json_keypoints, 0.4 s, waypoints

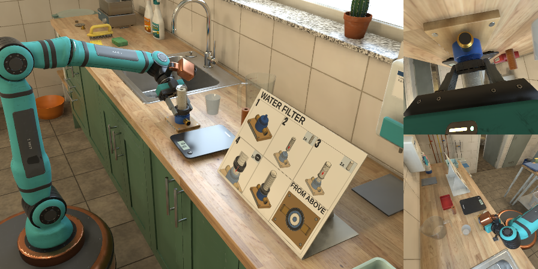R 608 -142 61, 4 -82 -57, 100 5 0, 58. Base. Camera -83 -1381 771, 46 73 -50, 85 -53 0
{"arm": {"points": [602.5, -43.4, 130.1, 568.5, -143.7, 61.4, 646.5, -139.6, 61.2]}, "base": [0.0, 0.0, 0.000]}

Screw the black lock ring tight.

{"arm": {"points": [622.2, -44.1, 129.3, 573.5, -136.2, 60.7, 641.0, -146.4, 60.4]}, "base": [0.0, -0.1, 0.000]}
